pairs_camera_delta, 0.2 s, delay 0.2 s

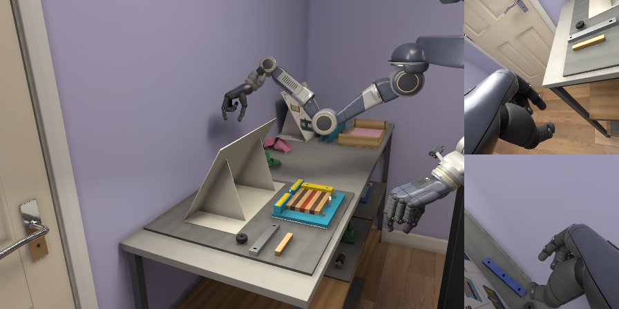R 2 -141 1409, -11 99 4, -99 -11 3, 22, tips 15 21 124, 15 72 126, 6 44 74, -10 40 66, -21 40 59. L 387 169 861, -13 94 31, 99 12 7, 11, tips 15 -28 124, 15 -66 126, 6 -44 74, -10 -40 66, -21 -39 60. Base. Camera 596, -4 -95 -32

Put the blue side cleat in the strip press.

R: position x=+0 y=+0 z=+0 grip=-1 thumb thumb_x=+0 thumb_y=+1 thumb_z=+1 index index_x=+0 index_y=+0 index_z=+0 middle middle_x=+0 middle_y=+0 middle_z=+0 ring ring_x=+0 ring_y=+0 ring_z=+0 little little_x=+0 little_y=+0 little_z=-1 | L: position x=+0 y=+0 z=+0 rotation rx=+0.0 ry=+0.0 rz=+0.0 thumb thumb_x=+0 thumb_y=+0 thumb_z=+0 index index_x=+0 index_y=+0 index_z=+0 middle middle_x=+0 middle_y=+0 middle_z=+0 ring ring_x=+0 ring_y=+0 ring_z=+0 little little_x=+0 little_y=+0 little_z=+0 | base forward=+0 left=-15 turn_left=+2.2
